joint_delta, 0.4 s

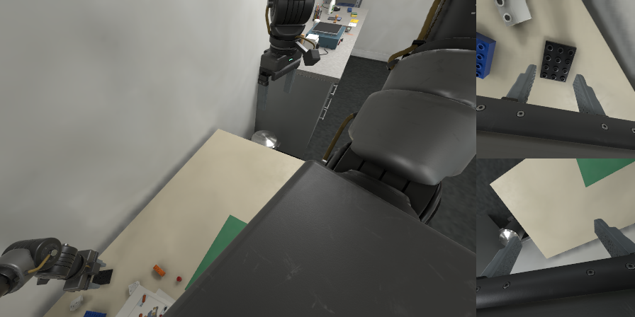R joints -4 135 2 124 -58 34 136, 357 -478 549, 0 0 -100, 0 100 0, 110. L joints 65 12 -112 50 -54 -3 3, 556 202 43, 0 0 -100, 78 -63 0, 57. Torso joints 885. Base. Head -47 50. Camera 103 -56 846, 44 -47 -76, -73 -69 0

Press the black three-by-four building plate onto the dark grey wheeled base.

R501500500501500500500500 L476478488426527530465500 B500500500
